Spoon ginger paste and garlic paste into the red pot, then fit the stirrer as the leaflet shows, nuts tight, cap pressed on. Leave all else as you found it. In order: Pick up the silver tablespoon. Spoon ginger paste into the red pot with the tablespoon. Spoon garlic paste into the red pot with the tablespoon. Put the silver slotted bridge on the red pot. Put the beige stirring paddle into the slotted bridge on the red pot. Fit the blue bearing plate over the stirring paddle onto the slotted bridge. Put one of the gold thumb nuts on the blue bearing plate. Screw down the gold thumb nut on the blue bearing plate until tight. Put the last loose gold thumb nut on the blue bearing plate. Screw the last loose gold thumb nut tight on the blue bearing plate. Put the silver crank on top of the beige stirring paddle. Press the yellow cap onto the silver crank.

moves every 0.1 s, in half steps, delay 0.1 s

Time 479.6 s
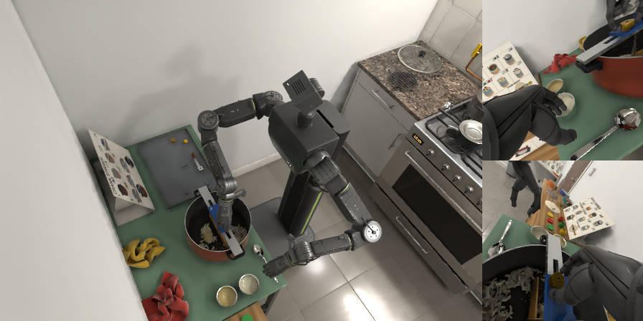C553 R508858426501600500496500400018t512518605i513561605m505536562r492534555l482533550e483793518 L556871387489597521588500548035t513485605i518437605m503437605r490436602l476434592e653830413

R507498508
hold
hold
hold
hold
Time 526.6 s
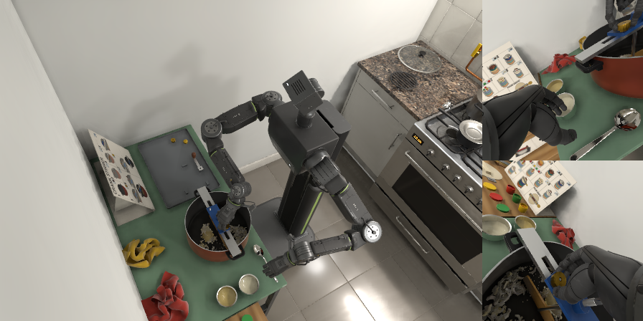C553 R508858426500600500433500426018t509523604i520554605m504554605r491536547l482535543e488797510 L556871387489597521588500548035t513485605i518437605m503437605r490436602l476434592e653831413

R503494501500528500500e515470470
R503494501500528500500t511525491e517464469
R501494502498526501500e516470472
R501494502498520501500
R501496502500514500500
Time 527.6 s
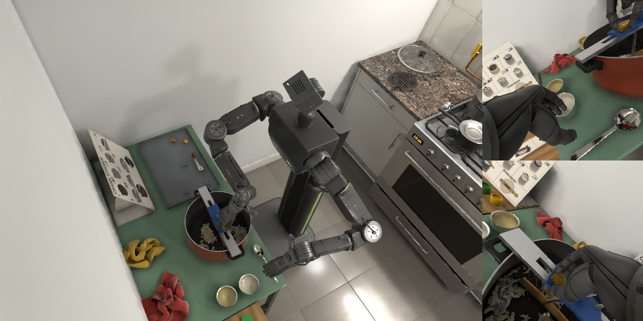C553 R508858426500600500416500446019t512523605i520554605m504554605r491536547l482535543e492791503 L557871387489597521588500548035t513485605i518437605m503437605r490436602l476434592e653830413

hold
hold
Ri497488495
hold
R499496503
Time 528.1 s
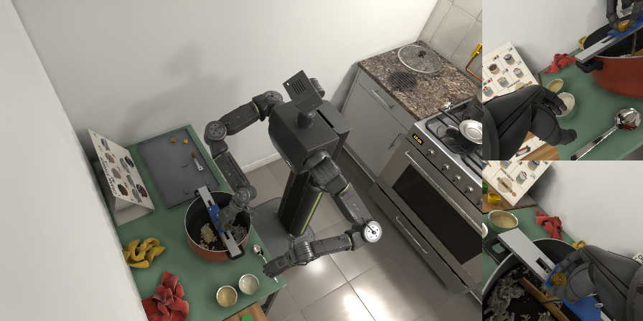C553 R508858426500600500415500447019t513523605i520554605m504554605r491536547l482535543e492793503 L557871387489597521588500548035t513485605i518437605m503437605r490436602l476434592e653830413

hold
hold
hold
hold
hold
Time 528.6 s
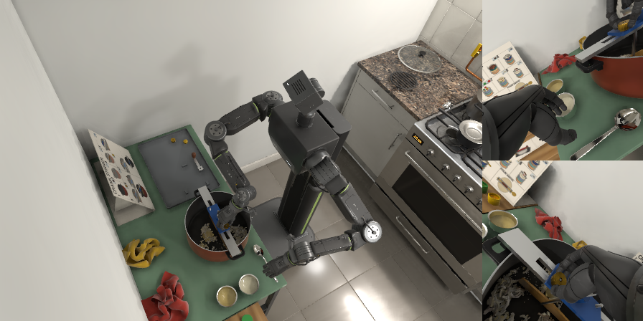C553 R508858426500600500415501447019t513523605i519554605m504554605r491536547l482535543e492793503 L556871387489597521588500548035t513485605i518437605m503437605r490436602l476434592e653830413

hold
hold
hold
hold
hold
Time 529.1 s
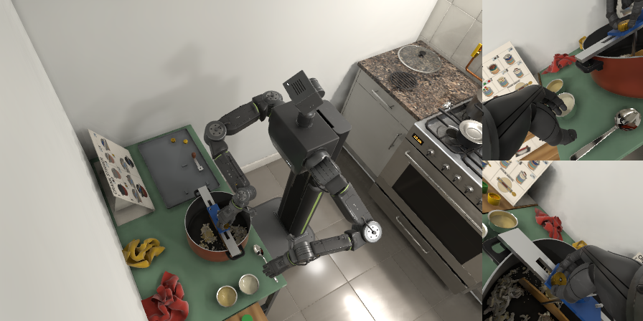C553 R508858426500600500415501447019t513523605i519554605m504554605r491536547l482535543e492793503 L556871387489597521588500548035t513485605i518437605m503437605r490436602l476434592e653830413

hold
hold
hold
Rt506518494i499492497m500492497
Rt502505499i500498499m500498499
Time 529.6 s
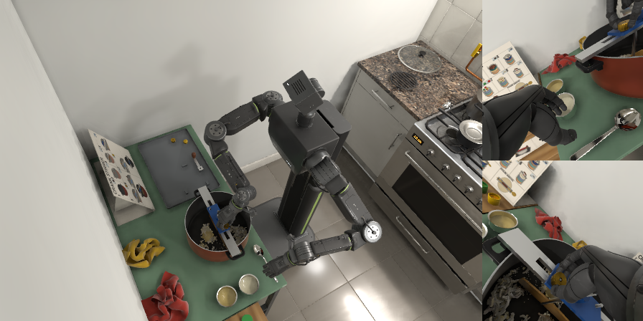C553 R507858426500600500415501447019t513523605i519554605m504554605r491536547l482535543e492793503 L556871387489597521588500548035t513485605i518437605m503437605r490436602l476434592e653830413

Rt500499500i500501500m500501500
Rt500499500i500501500m500501500
Rt500499500i499502500m500502500
Rt501499500i500503500m500503500
Rt501495499i500506500m500506499r500500501l500500501
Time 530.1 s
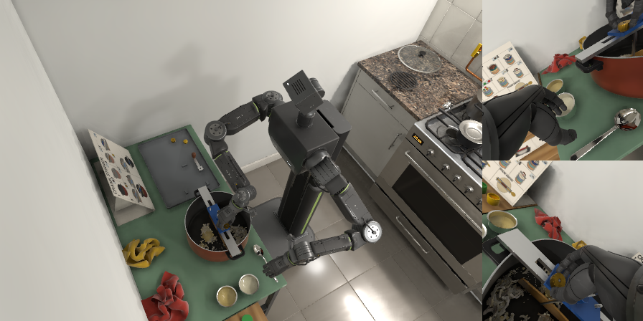C553 R507858426500600500415500448024t512520605i519556605m504556606r491536547l482535543e492792503 L556871387489597521588500548035t513485605i518437605m503437605r490436602l476434592e653830413

Rt501492499i500507500m500507499r500500503l500499503
Rt500495500m501506500r500499503l501497504
Ri500503500r500498505l500499503
R500498504500494500500t500501500r500499503
R500498504500468500500r500501503l500500501e487482517
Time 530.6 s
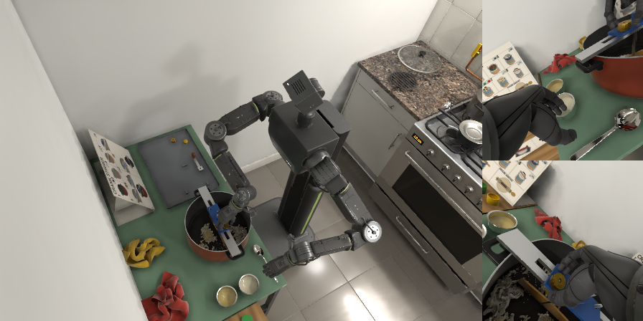C553 R507858426500600500415500448038t513513605i519564605m505564605r491534552l482533546e492792503 L556871387489597521588500548035t513485605i518437605m503437605r490436602l476434592e653830413

R499498503500440500500r500500502l500500501e477476532
R499498503500422500500l500500501e471474542
R501498502498420501500r500500501l500500501e474480543
R502498503498442501500r500500501l500500501
Rr500500501l501500501
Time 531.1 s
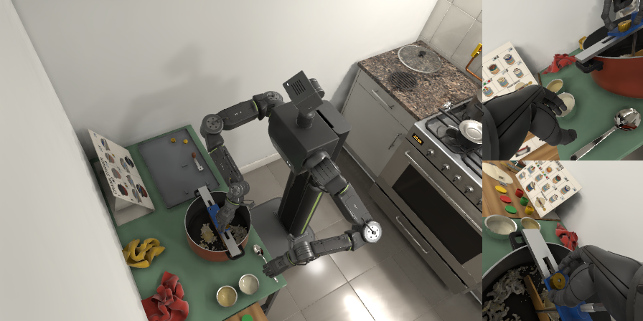C553 R507858426499600500445500416037t513515604i519564605m505564605r491534554l481533548e488788509 L556871387489597521588500548035t513485605i518437605m503437605r490436602l476434592e653831413

Rl501500501
hold
Rl500500501
hold
hold
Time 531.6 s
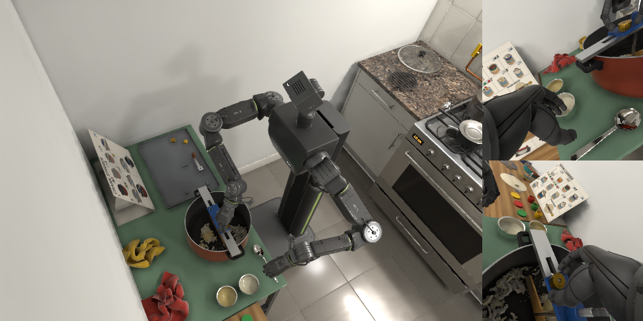C553 R507858426499600500452500412037t513515604i519564605m505564605r491534555l482533549e487788511 L557871387489597521588500548035t513485605i518437605m503437605r490436602l476434592e653831413

hold
R502500503l500499501
hold
hold
hold
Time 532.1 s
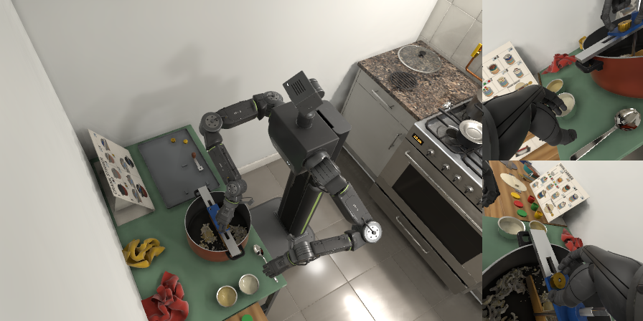C553 R507858426499600500452500412037t513515604i519564605m505564605r491534555l482533550e487788511 L556871387489597521588500548035t513485605i518437605m503437605r490436602l476434592e653831413

hold
hold
hold
hold
hold
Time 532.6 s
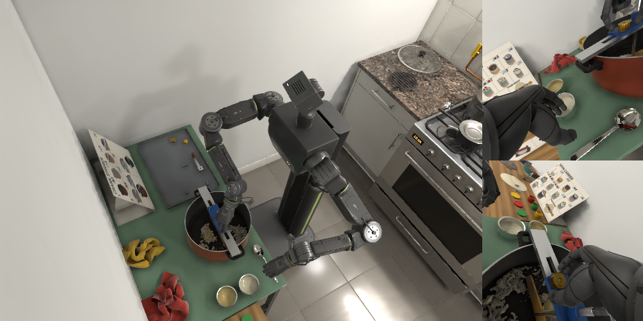C553 R508858426499600500452500412037t513515604i519564605m505564605r491534555l482532550e487788511 L556871387489597521588500548035t513485605i518437605m503437605r490436602l476434592e653831413

hold
hold
Rt500504500i501497500m500495500
Ri501496500
Rt500504500m500495500
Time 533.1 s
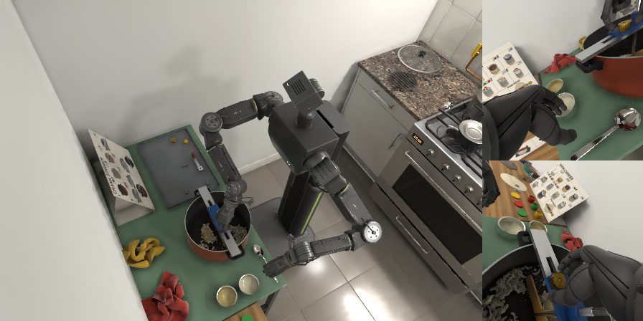C553 R508858426499600500452500412034t513516604i520563605m505562605r491534555l482532550e487788511 L556871387489597521588500548035t513485605i518437605m503437605r490436602l476434592e653831413

Rt499504500i500496500m500495500
Ri500496500m500495500
Rt500503500i500496500m500495500
Rt500501500i500496500m500495500
Rt500499500i500496500m500499500
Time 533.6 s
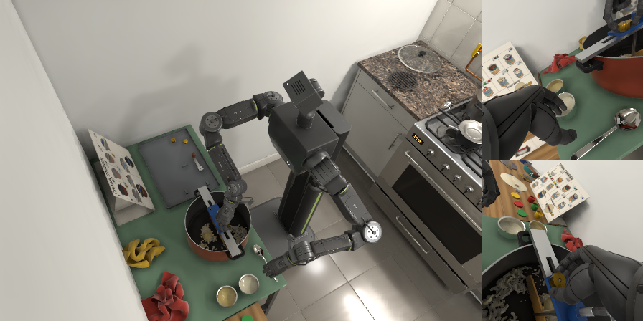C553 R508858426499600500452500412023t513520604i520557605m505556606r491534555l482532550e487788511 L556871387489597521588500548035t513485605i518437605m503437605r490436602l476434592e653831413

Ri500496500
Rt500503500i499500500m500497499
Rt501516496i499495498m499491496r500500499l501501498
Rt502524493i498490497m499487495r500500497
hold
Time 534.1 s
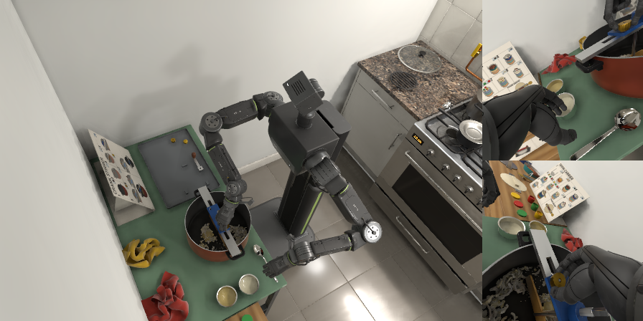C553 R508858426499600500452500412020t513521604i520554605m505554605r491534555l482533549e487788511 L556871387489597521588500548035t513485605i518437605m503437605r490436602l476434592e653831413

Rt502522493i498489497m500488495l501500498
Rm500488495r500500498
Rr500500498l500500498
Rr500500498l500500498
hold
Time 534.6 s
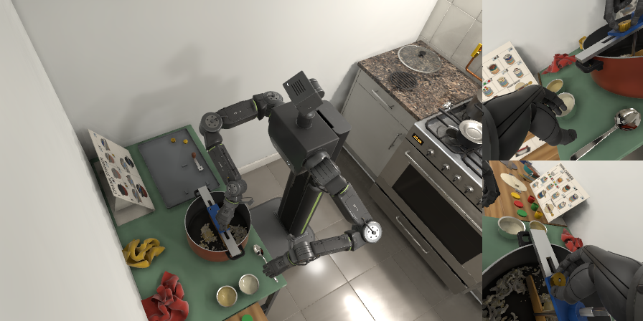C553 R508858426499600500452500412019t512522604i520554605m505553605r492534551l482533547e487788511 L556871387489597521588500548035t513485605i518437605m503437605r490436602l476434592e653831413

R501498502500508500500t502522492r500500498l500500498
R501500502500516500500
R501500502500524500500
R499500503500526500500r500501498l500501499
R500500504500528500500
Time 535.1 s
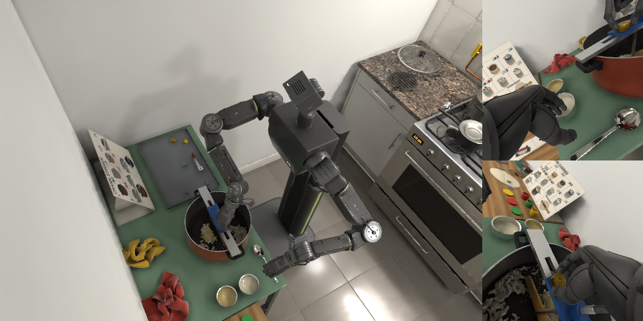C553 R508858426499600500445500417019t511522604i520553605m505554605r492534549l482533544e487788510 L557871387489597521588500548035t513485605i518437605m503437605r490436602l476434592e653831413

R500500504500528500500t505525491i499489496m499486494l500501499
R500500504500528500500t506528489i498488495m499484493r500501499l500501499
R499498505500528500500t508531487i498486495m499483492
R499498505500528500500r500501499
R500498504500528500500e515492478
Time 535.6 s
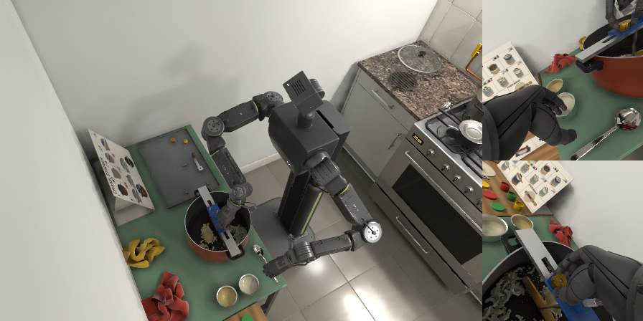C553 R508858426500600500429500429018t508523604i521552605m503554605r492536547l481535543e489790507 L557871387489597521588500548035t513485605i518437605m503437605r490436602l476434592e653831413

R500500504500524500500t510530487e515486478
R502500503500518500500
R502498503500514500500
R502498503500512500500t512529488i496485494m502483492
R502498503500510500500e507512492
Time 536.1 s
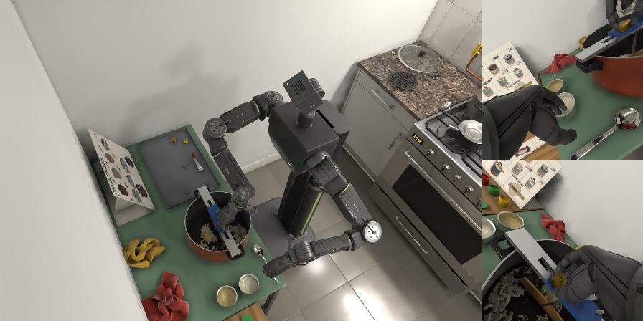C553 R508858426500600500420500440016t507524603i522552605m502553605r492536547l481535543e491789504 L556871387489597521588500548035t513485605i518437605m503437605r490436602l476434592e653831413

R502498503500510500500e504516495
hold
hold
Rt513529487i495484493m502483491
hold
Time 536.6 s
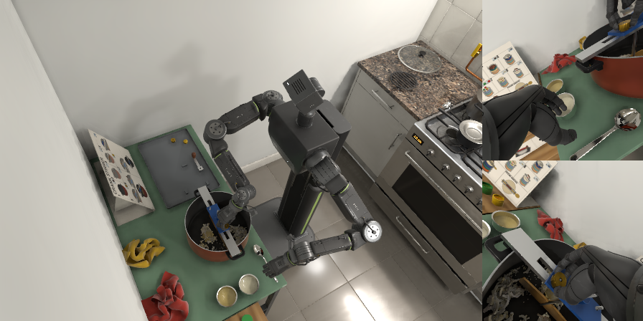C553 R508858426500600500417500444016t508524603i522552605m503553606r492536547l481535543e492791503 L556871387489597521588500548035t513485605i518437605m503437605r490436602l476434592e653830413

hold
hold
hold
Rt512531487m498484492
hold
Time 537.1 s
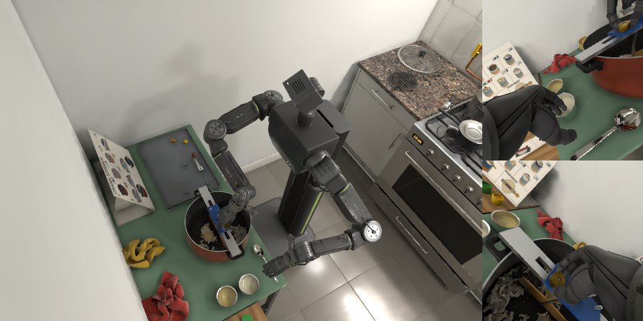C553 R508858427500600500417500444018t510523604i521553605m506553605r492536547l481535543e492791503 L556871387489597521588500548035t513485605i518437605m503437605r490436602l476434592e653830413

hold
R501498502
Rt513531486
hold
hold
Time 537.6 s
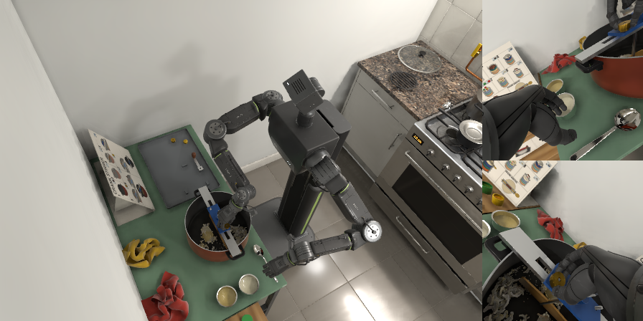C553 R508858427500600500417500444018t510523604i521553605m506553605r492536547l481535543e492791503 L556871387489597521588500548035t513485605i518437605m503437605r490436602l476434592e653830413

hold
hold
Rt511524491i497487495m499488494
Rt504509498i499495498m500496498
Rt500499500i500501500m500501500
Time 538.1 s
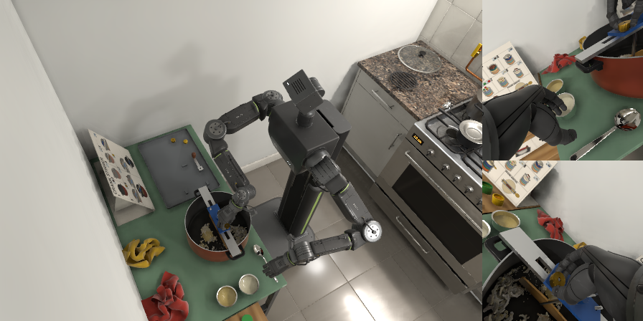C553 R508858426500600500417500444018t510522604i521554605m506553605r492536547l481535543e491791503 L556871387489597521588500548035t513485605i518437605m503437605r490436602l476434592e653830413

Rt500499500i500501500m500501500
Rt501498500i500502500m500502500
Rt501498500i500502500m500502500
Rt502495500i500506500m500506500r500499501l500500501
Rt502490500i499511500m500513499l500500502
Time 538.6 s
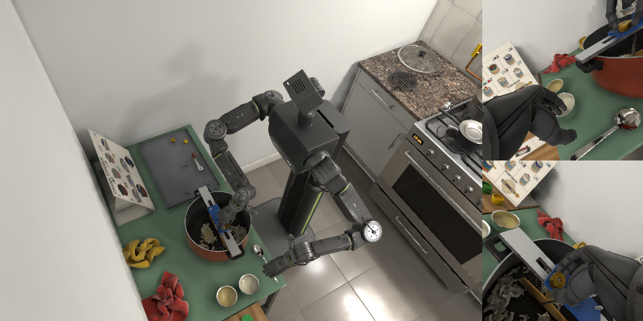C553 R508858426500600500417500444025t510519604i521557605m506556606r492536547l481535543e492791503 L557871387489597521588500548035t513485605i518437605m503437605r490436602l476434592e653830413

Rt502492500r500500504l500499503
Rm500507500r500499504l501498505
Rr500499506
Ri500501500l500500502
Rr500500504l500500501
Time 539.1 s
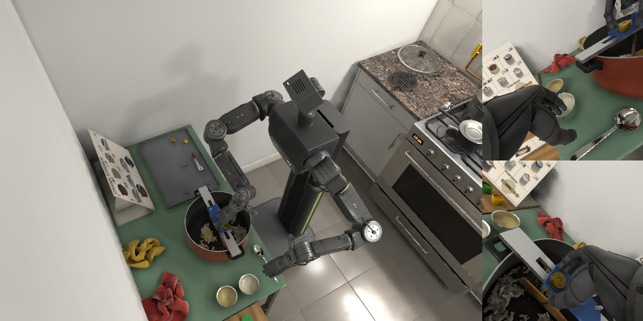C553 R508858426500600500417500445044t512511604i520567605m506568605r492534553l482533548e492791503 L556871387489597521588500548035t513485605i518437605m503437605r490436602l476434592e653830413

Rr500500502l500500501
R501494502l501499502
R499474503l500500501e499478498
R499450503l500500501e502450496
R497428502e503428498
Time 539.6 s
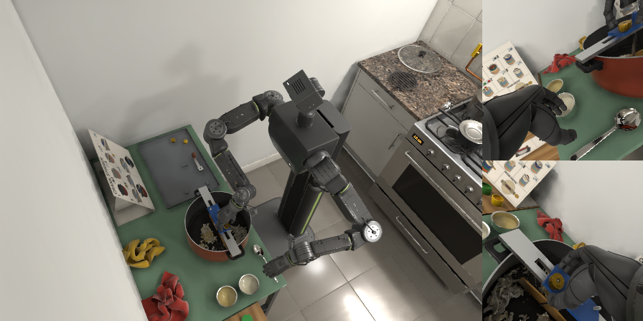C553 R507856426500600500417500445045t512510604i520567605m506568605r492534555l482533550e492790503 L556871387489597521588500548035t513485605i518437605m503437605r490436602l476434592e653830413

R498416501e505420501
R498414504e511414503
R498416508e516408507
R496426521e513408515
R495436535e509416527
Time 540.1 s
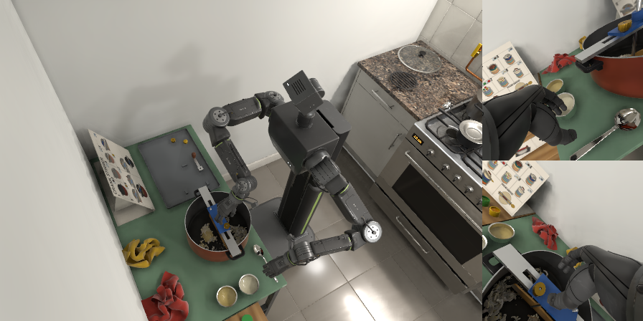C553 R507839427500600500417500445045t512510604i520567605m506568605r492534555l482533550e493773504 L556871387489597521588500548035t513485605i518437605m503437605r490436602l476434592e653830413

R486456556e493436543
R479474576e479458560
R470488600e466474582
R463500616e469470594
R459510625e473466601
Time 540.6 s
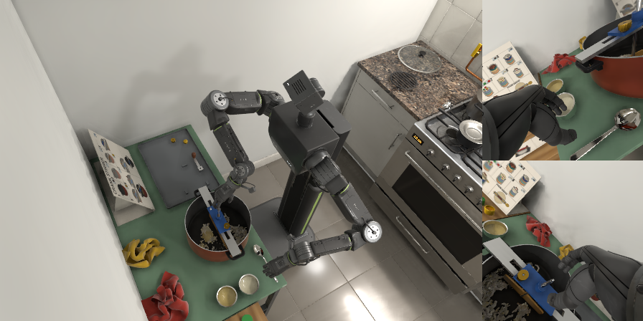C553 R503832441500600500417499444045t512510604i520567605m506568605r492534555l482533550e491760515 L556871387489597522588500548035t513485605i518437605m503437605r490436602l476434592e653830413

R455518627e474476607
R447524625502498499500e465506619
R435530620502496499500
R429534617
R428536615502496499500
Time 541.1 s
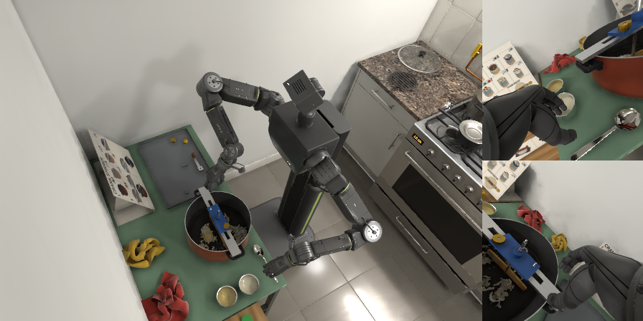C553 R492836466500600500418500443045t512510604i520567605m506568605r492534555l482533550e484757539 L557871387489597522588500548035t513485605i518437605m503437605r490436602l476434592e653830413

R433534612502496499500e493556645
R436532613502496499500e502580656
R438532616501496502500e517594663
R437530619501496502500e537590661
R440532620e554578647
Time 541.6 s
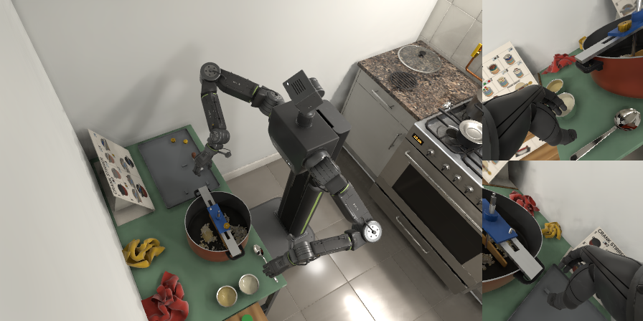C553 R478843490500600500420500440045t512510604i520567605m506568605r492534555l482533550e483771571 L556871387489597522588500548035t513485605i518437605m503437605r490436602l476434592e653830413

R443532618500498500500
R447532616500498500500
R447532616
R445534621501498502500
R444534627501498502500
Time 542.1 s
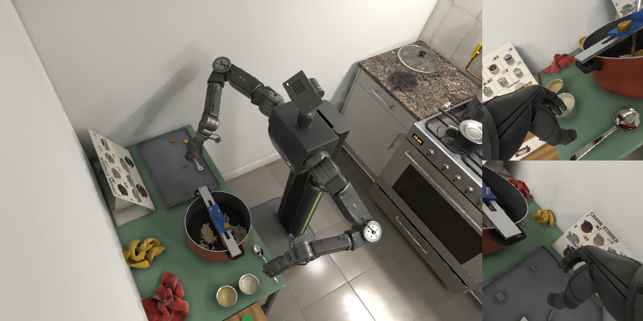C553 R466850515501600500421500439045t512510604i520567605m506568605r492534555l482533550e497784599 L556871387489597521588500548035t513485605i518437605m503437605r490436602l476434592e653831412

R445538629
R444538627500498500500
R443538622e557514539
R442534621501498502500
R444532620503498501500
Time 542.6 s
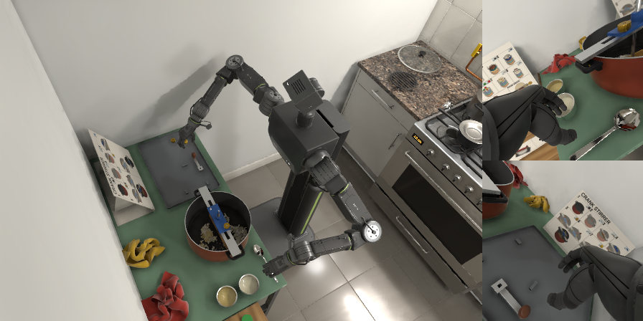C553 R454858541501600499422500438045t512510604i520567605m506568605r492534555l482533550e514792613 L556871387489597521588500548035t513485605i518437605m503437605r490436602l476434592e653831412

R445532621503498501500
R445532621501498502500
R442530621501498502500
R443530618501498502500
R446528611501498502500
